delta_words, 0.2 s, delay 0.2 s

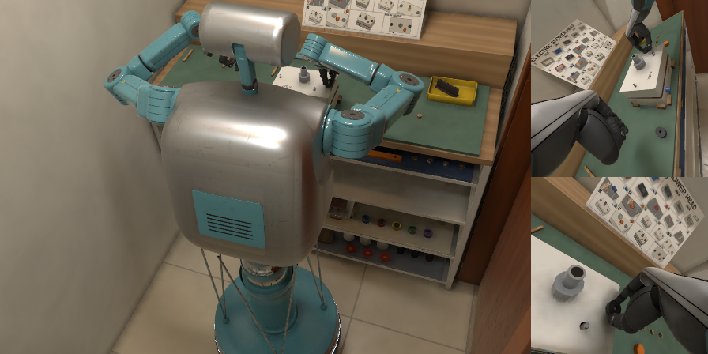R 102 1054 1334, -1 100 1, 61 0 79, 7, tips 11 31 124, 16 60 125, 7 45 62. L -204 1020 1403, 0 100 0, -87 0 -49, 0, tips 21 -44 80, 17 -48 125, 7 -43 75. Base. Camera 1984, -8 74 66, 99 10 0

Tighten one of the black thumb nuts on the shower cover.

R left 2 up 1 away 1 cw 1 open 2t500498500i500502500m500500500 L right 0t500499500i500500500m500500500
